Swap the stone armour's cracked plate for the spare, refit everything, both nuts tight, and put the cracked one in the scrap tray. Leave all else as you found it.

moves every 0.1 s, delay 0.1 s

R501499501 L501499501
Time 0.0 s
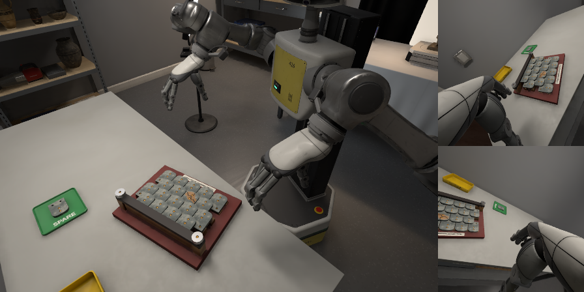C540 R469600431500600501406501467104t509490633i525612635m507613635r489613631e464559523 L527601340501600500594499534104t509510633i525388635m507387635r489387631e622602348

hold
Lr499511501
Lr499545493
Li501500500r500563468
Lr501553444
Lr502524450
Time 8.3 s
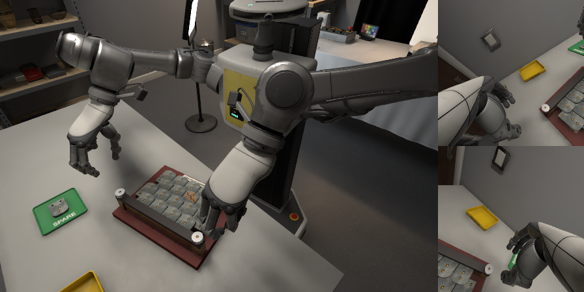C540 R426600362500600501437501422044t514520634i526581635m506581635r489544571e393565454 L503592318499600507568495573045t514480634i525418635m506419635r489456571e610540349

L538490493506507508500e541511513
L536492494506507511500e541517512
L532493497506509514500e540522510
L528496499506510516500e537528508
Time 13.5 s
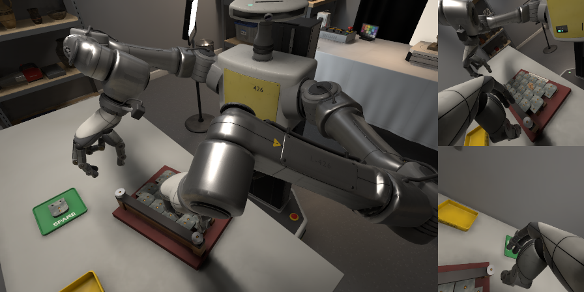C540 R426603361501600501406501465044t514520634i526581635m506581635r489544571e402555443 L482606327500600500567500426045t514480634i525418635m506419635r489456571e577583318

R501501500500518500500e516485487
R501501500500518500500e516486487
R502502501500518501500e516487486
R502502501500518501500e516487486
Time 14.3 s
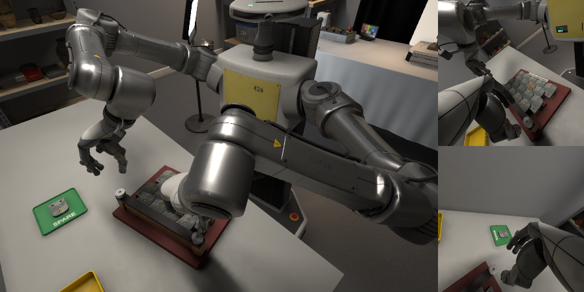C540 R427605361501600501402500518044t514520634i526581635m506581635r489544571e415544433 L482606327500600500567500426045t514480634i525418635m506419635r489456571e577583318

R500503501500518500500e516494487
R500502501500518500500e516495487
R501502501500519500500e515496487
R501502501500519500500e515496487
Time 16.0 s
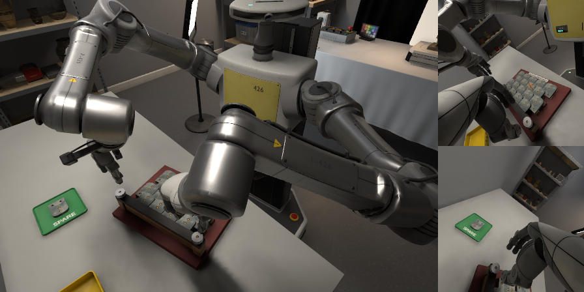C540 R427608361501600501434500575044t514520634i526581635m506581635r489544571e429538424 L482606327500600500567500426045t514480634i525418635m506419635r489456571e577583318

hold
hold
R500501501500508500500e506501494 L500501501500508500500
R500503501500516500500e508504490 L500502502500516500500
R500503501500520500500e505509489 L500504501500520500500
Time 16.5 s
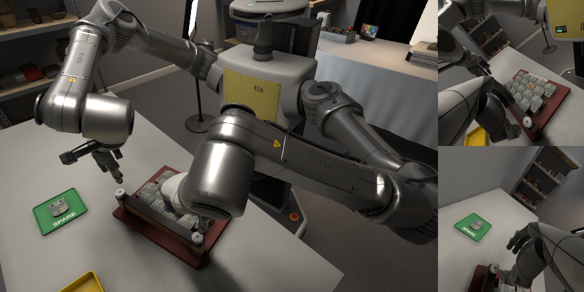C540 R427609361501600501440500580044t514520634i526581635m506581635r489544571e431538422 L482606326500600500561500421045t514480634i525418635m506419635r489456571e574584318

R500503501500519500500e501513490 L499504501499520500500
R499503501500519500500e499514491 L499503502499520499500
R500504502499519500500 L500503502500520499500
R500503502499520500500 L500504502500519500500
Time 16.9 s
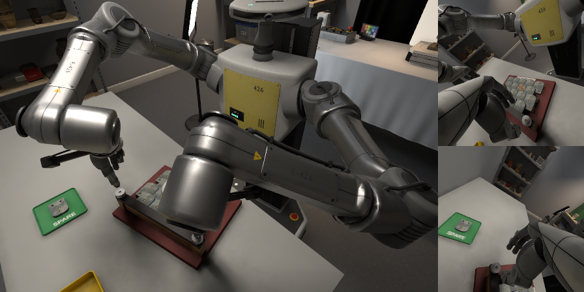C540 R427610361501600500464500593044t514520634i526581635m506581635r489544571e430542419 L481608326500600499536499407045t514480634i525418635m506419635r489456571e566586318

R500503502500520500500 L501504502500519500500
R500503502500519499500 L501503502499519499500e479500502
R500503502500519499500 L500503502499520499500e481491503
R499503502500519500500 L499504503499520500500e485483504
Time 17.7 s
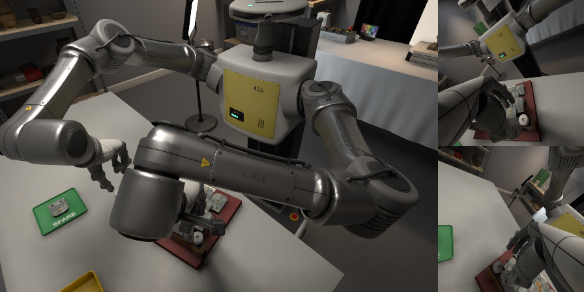C540 R427613362500600500520500598044t514520634i526581635m506581635r489544571e425551418 L481613327500600500481500402045t514480634i525418635m506419635r489456571e555577320

R500503501499519500500 L499502502499519500500e483481506
R500503502500519499500 L500503503499520500500e483482507
R499504502500520499500 L500504502500520500500e483482508
R499504502499520500500 L500504501500519499500e483483508
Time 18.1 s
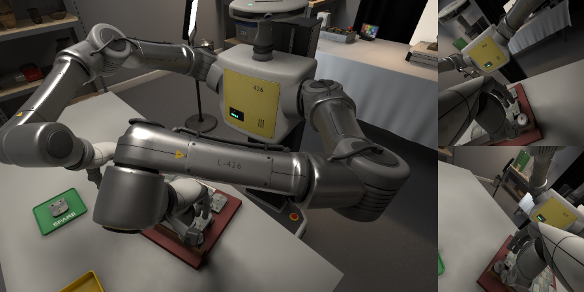C540 R427615362501600500546500589044t514520634i526581635m506581635r489544571e421553420 L481615327499600500454499411045t514480634i525418635m506419635r489456571e550569323

R500504502499519500500 L500503501499519499500e484482509
R500504502500519500500 L501504502499519500500e486486508
R500504502500519500500 L501504502500520500500e487490508
R500502501499520500500 L501503500500520500500e487489508
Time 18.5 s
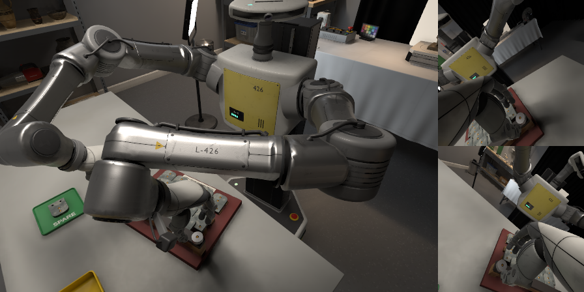C540 R427617362500600500569501572044t514520634i526581635m506581635r489544571e417554424 L481616328499600500432499427045t514480634i525418635m506419635r489456571e545563326

R501503502499519499500 L501503500499519500500e487489508
R501502502499519499500 L500504502499519500500e488490507
R501502501500518499500e488505510 L500504502500518500500e489493506
R501501501500512500500e492506506 L501502501500512500500e492497504
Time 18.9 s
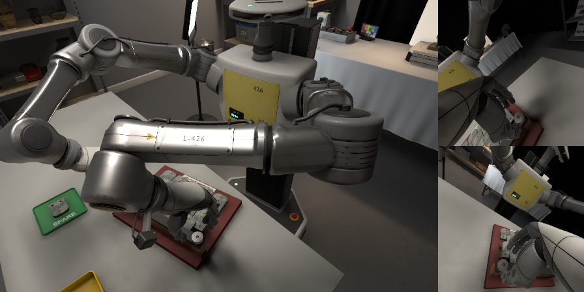C540 R428618363500600499586501550044t514520634i526581635m506581635r489544571e412554429 L481619328499600500414499449045t514480634i525418635m506419635r489456571e541558328

hold
hold
hold
hold
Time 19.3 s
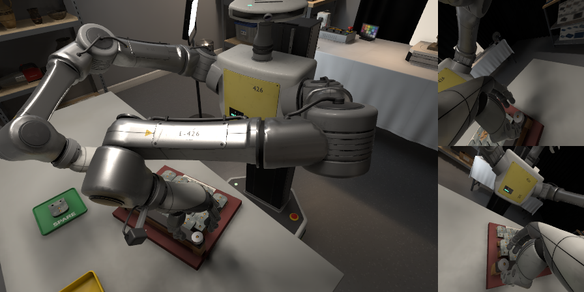C540 R428619362500600499590501544044t514520634i526581635m506581635r489544571e411554430 L481619328499600500410500455045t514480634i525418635m506419635r489456571e541557329

hold
R500504501500499500500t500502500i500499500 L500504501499499500500
R500509500500498500500t501510498i499495499m500496499r500500499 L500509501499498500500t501490499i500505499m500504499r500500499e495502501
R500511499500498500500t500502500i500498500m500499500r500499500 L499512501500497500500t500499500i500501500m500501500r500501500e494502501
R500510499500498500500t500502500i500496500m500496500r500500501 L499510501t500497500i500504500m500504500r500501500
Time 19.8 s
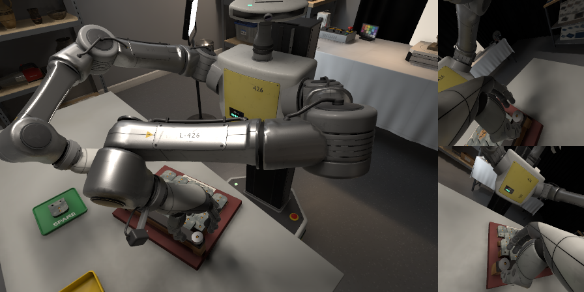C540 R428621362500600499589501546037t515526633i525578635m506579635r489543571e411556429 L481622328499600500411499454038t514475634i525421635m506421635r489456571e540557329

R500508500t500508499i500495499m500496499r500500499 L500507501500499500500t500495499r500500499
R500506501t502523494i499489498m500489497r500500497 L501505501t502480495i499510498m500509497r500499497
R500504501t500499501i500500501m501499501r500501500 L501504501t500500501i500501500m500501500r500499500
R501503501t499502500i500499500m500498500r500501500 L501504501t499498500i500503500m500503500r500500501
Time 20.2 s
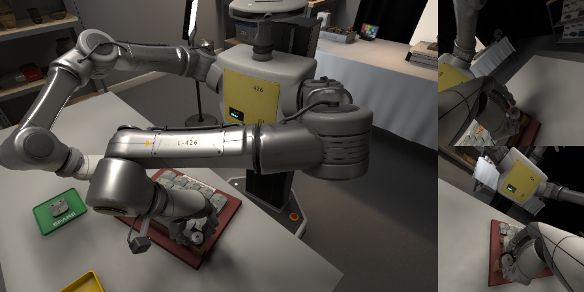C540 R427625362500600499588501547020t516535632i525571634m506571633r489543569e411558428 L481625327500600500412499452022t516466632i525427634m506427633r489456569e540559329

R502502502t498490502i501505501m500504502r500500502 L501502501t498509502i501497501m500497502r500500502
Rt499494501i500502500 Lt499505501
hold
hold
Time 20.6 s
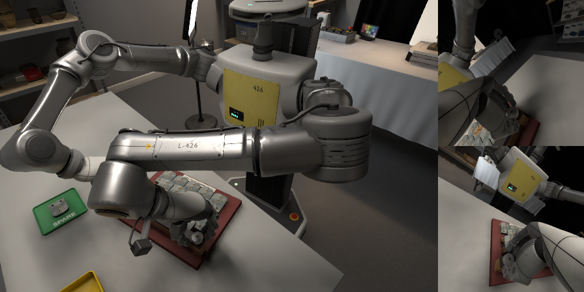C540 R427625362500600499588501547032t515526634i525575635m507575635r489543571e411558428 L481626327500600500412499452032t515474634i526425635m506425635r489456571e540559328

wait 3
R501499501
hold
hold
Rt501505500i500497500m500496500 Lt501495500i500503500m500503500
Rt501506500i500496500m500495500 Lt501494500i500504500m500505500
Rt501506500i500496500m500495500 Lt501494500i500504500
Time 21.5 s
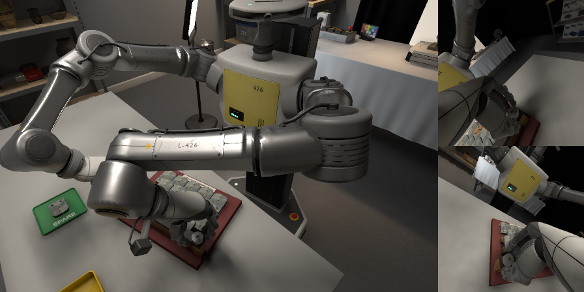C540 R427625362500600499588501547027t515529634i525573635m507572635r489543571e411558428 L481626327499600500412499452027t515471634i526427635m506427635r489456571e540559328

Rt501505500i500496500m500495500 Lt501495500i500504500m500505500
Rt501504500i500496500m500495500 Lt501496500i500504500m500505500
Rt500499500i500496500m500495500 Lt501496500i500504500m500502500
Rt500501500i501500500m500499500 Lt501491497i499504499m500505498
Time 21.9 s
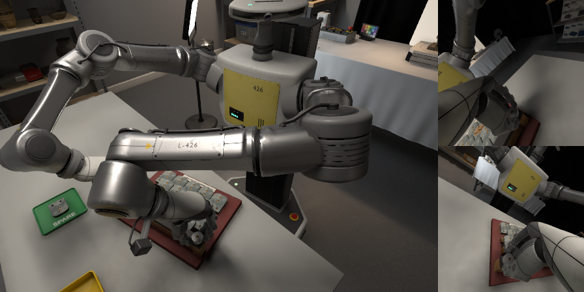C540 R428625362500600499588501547020t515531635i525568636m507567636r489543571e411558428 L481626327499600500412499452019t516467635i526431636m506431636r489456571e540559328

Rt502522492i499491497m500490495r500500498 Lt503470488i498514495m500514493r500500497
Rt506542480i497481493m499481490r500500497 Lt506454475i496523491m499523488
Rt508553467i496474488m498474484r500500497 Lt505461481i497519493m499519491r500500497
Rt508551469i496474488m498475485r500500497 Lt505459478i497522491m500520490r500500497
Rt508550469m499474485r500500497 Lt504464482i497520492m501516492r500500497
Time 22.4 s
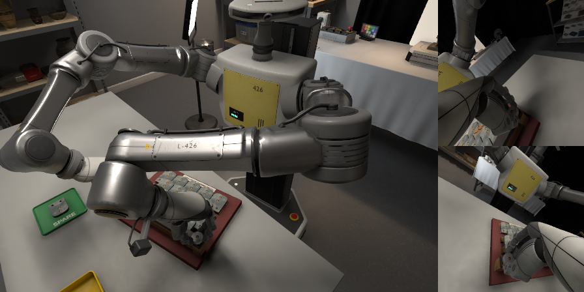C540 R427626361500600499588500547012t516536633i530563634m507566635r489543568e411558428 L480626327500600500412500452014t516463633i526431635m505434634r489456568e540559328

Rt508550469i490482492m498473485r500500497 Lt504462480i496521491m500517491r500500497
Rt507548469i490483493m498475486r500500497 Lt506458476i495524490m498521490r500499497
Rt506541473i490482491m500473485r500501497 Lt505461478r500499497
Rt505539475i491479489m501472484r500501497 Lt503468484i496518493m499517492r500499497
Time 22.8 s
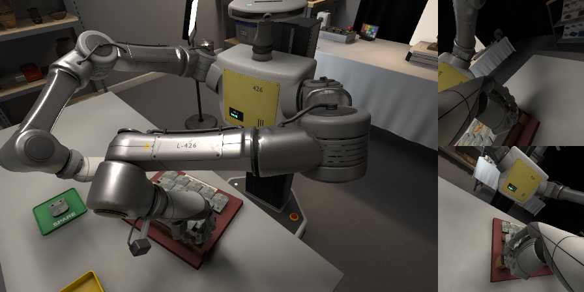C540 R427626362500600499588500547000t519550629i531561634m504565635r489543565e411558428 L480626328500600500412500452006t517458632i528435634m508436634r489456564e540559328

Rt504533477i489481490m500472483r500501497 Lt504464480i493520492m497520490r500499497
Rt504530479r500501498 Lt506459475i493522490m496522488
Rt502522485i493478490m499491496 Lt507455470i493529487m497526486r500499499
R502501501t501517489m500500504r500502499 Lt506458473i494529488m500521488r500499499
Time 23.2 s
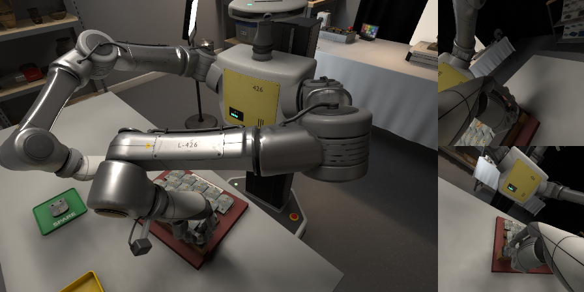C540 R427625362500600499588501547000t523570619i527561633m505538619r489545561e411558428 L481626327500600500412500452000t518453631i529431636m506444632r489454561e540559328

Rt494470515i498505502m502520515r500499504 Lt505461474i491532486m499514491
R501499501t494473515i498503502m502517513r500498511 L501499501500500500500t504467476i494535484m500504499
Rt495476514i498502503r500498510 Lt502479485i497531486
Ri499500502 Lt501480486m500501501
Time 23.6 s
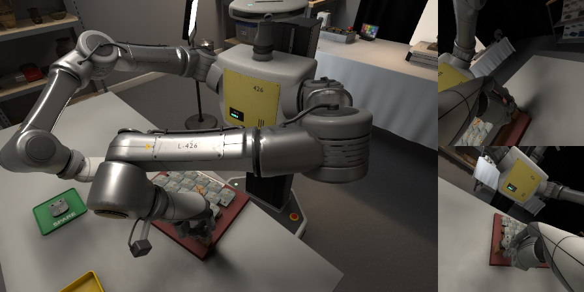C540 R428625362500600499588501547000t522567624i527557634m507554634r489543568e411558428 L481625327500600500412500452000t522434622i526434635m505460623r489453560e540559329

Ri498497501 Lt502479485m500502500
Rt498498501i496489496m499490495r500500498 Lt502478484i494533484m500502499
Rt499507495i494485493m499487492r500500497 Lt502478483i494534484m500502499
Rt499508495i494484493r500500497 Lt502478483
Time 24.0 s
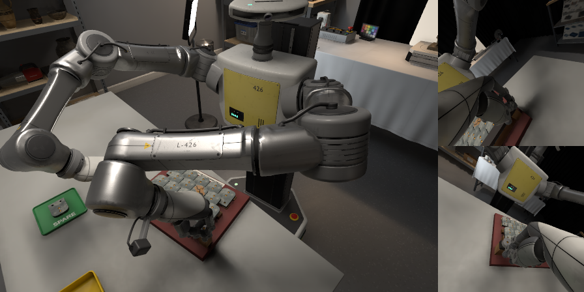C540 R427625362500600499588501547000t522566627i528557636m506549633r489544570e411558428 L481625327500600500412500452000t522433623i527433636m505462623r489453560e540559329

Rt503526479i491474486m499485489r500500497 Lt502478483m500501500
R501499501500498500500t503528477i491473485r500500497 L501499501500498500500t502478482i491531485m500502500
R501499501500491500500t503526478m498493495r500500497 L501499501500491500500t502477482
R501499501500485500500t500512491i493481491m500505504r500500497 L500499501500485500500t502477482i491531485
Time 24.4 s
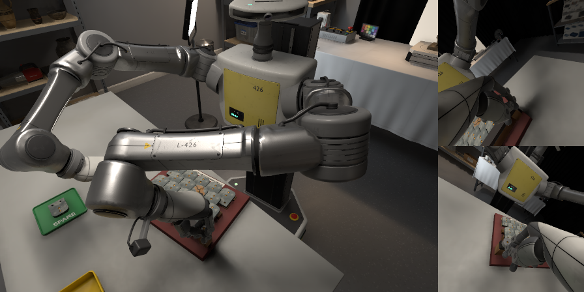C540 R427625362500600499587500549000t523570624i528555634m505533621r489544566e412558427 L481625327500600500413500450000t522432623i528437636m505463623r489453560e540559328

R501499500500482500500t499509494i494484493m501507507r500501497 L500499500500482500500t502477482
R501500501500482500500t500510493m501505505 L501499501500482500500t502477481i491532484m499501499
R500500502500482500500t500515489i493481491m499499499r500501499 L501499502499482500500t502477481e504499499
R501500502500482500500t500515489m499497497r500501499 L500499503499481500500t502477481e504498499
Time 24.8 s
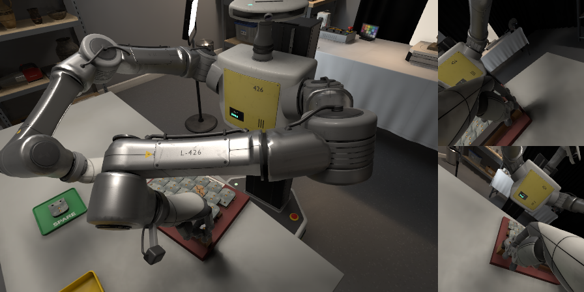C540 R427625361501600499572500569000t523570624i527555634m506539627r489545563e415559422 L481625326501600500428500430000t522432624i528436636m505464622r489453560e543559328

R501499502500482501500t501516488i493481490m499497497 L500499503500481501500t502477481e505500498
R501499502500482501500t499510494i493484493m500502502 L500500503500482501500t502476480e507501498
R500498502500481501500t499508494i493486493m501503502 L501500503500482500500t502476480
R501499502500481500500t498504497i493489495m501505503r500500501 L501500503500482500500t502476480
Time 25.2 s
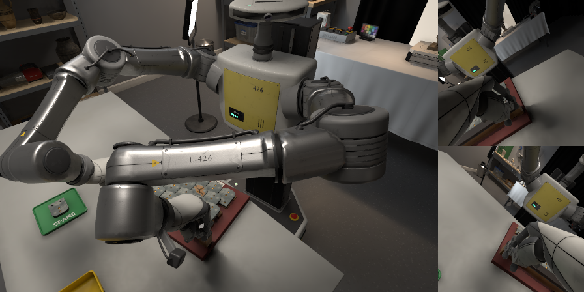C540 R427625361501600499552501586000t523570624i529553634m505538626r489546562e419559419 L481625326501600499449499414000t522432624i528437636m504464622r489453560e546558327

R501499502501482500500t498504498 L500500504500481500500t502476481
R500499502501482500500t500516487i493477487m499491493 L500500503500481500500t502476480i492528486
R500499501500482501500t500516487r500500499 L500499503500482501500t502476480e510498498
R500499501500482501500t499509493i493480490m499496497r500501498 L501500502500482501500t502476480e511497499
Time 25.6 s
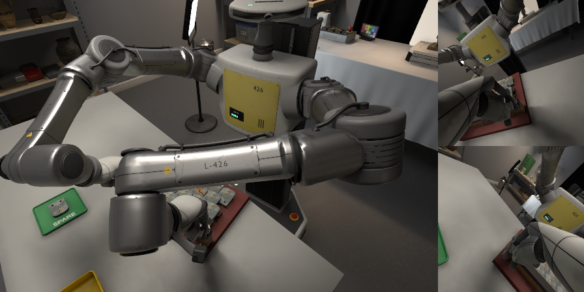C540 R427625361501600500527500596000t524577620i527553634m505536624r489546563e423558416 L481625326501600499474500404000t522432624i527442635m504465622r489453560e552557326

R500499502500482500500t497500500i495487494m500507505r500500499 L501500503500481500500t503476480e512499498
R500499502500482500500t497495503i495489496m501510508r500500501 L501500503500481500500t503475479e515505495
R500499502500482500500t496493504i495491496m501509506r500499502 L500500504500482501500t503475479i492527486e517507494
R501499502500484500500t497495504m501504503 L500500504500484501500t503475479e514506496
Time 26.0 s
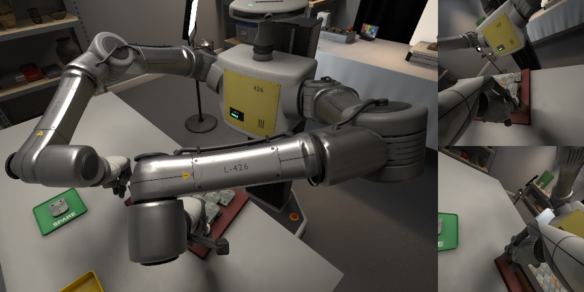C540 R427625361501600500501500600000t524576620i528554634m505540627r489546562e425555415 L482625326501600499500499400000t522432624i527442635m504465622r489453560e559557325

R501499502500490500500t498502499i494485493m500497498 L500500504500490500500t503475479
Rt499508494i493482491m499492494 Lt503475479
R499499502t497497503i495488495m500499499 Lt503475479
Rt497499501i495486494m500501501 Lt503475479
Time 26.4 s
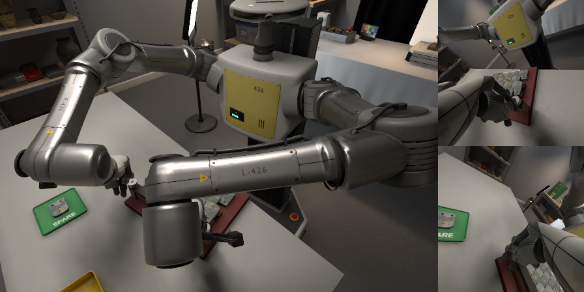C540 R427625361501600501489500599000t524577620i527554634m505538625r489545563e426554415 L482625326502600500511500401000t522433625i527443635m504465622r489453560e561557324

Rt497499501 Lt503475479
Rt497499500i493488494 Lt503475479
Rt496490506i494495498m501505503 Lt503475479
R500499503t496493505i494493497m500504502r500500501 Lt503475479
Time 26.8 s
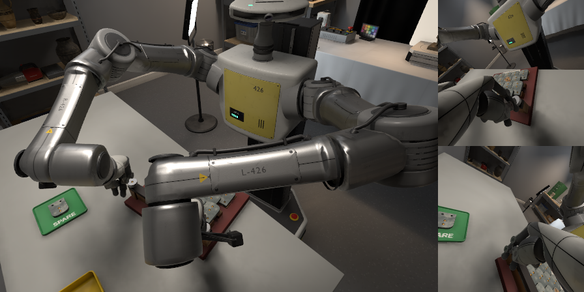C540 R427625361501600501490500599000t524576620i527553634m505540628r489545563e426554415 L482625326501600500511500401000t522432625i527443635m504465622r489453560e561557324

Rt497500501i494486494m500499499 Lt503475479
R499499502499500500500t497499502i494486494 Lt503475479
Rt497500500i494485493m500496497r500500499 Lt503475479
R500499502t497495503i494487494m500501500r500500499 Lt503475479
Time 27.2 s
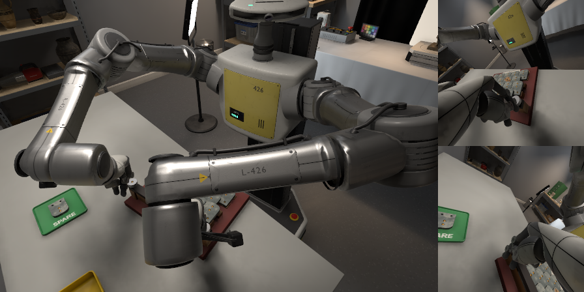C540 R427625361501600500490500599000t524577620i528555635m505541627r489545564e426554416 L482625326501600500511500401000t522432625i527443635m504465622r489453560e561557324

Rt497494503i494490495m500503502 Lt503475479
Rt497499501i493489495m500501501 Lt503475479
Rt499507494i493482491m499494496 Lt503475479
Rt499509493i493481490m499492494r500500499 Lt503475479
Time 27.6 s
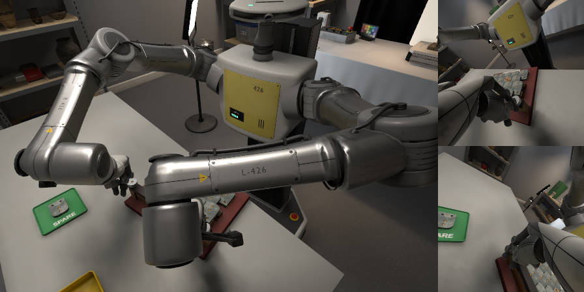C540 R427625361501600500490500599000t524577620i527554634m505542628r489545563e426554416 L482625326501600500512500401000t522432625i527443635m504465622r489453560e561557324

Rt497500500i494485493m500499499 Lt503475479
Rt497498502i494487494m501504503 Lt503475479
Rt497498502 Lt503475479
Rt498504497i494483492m499499500 Lt503475479
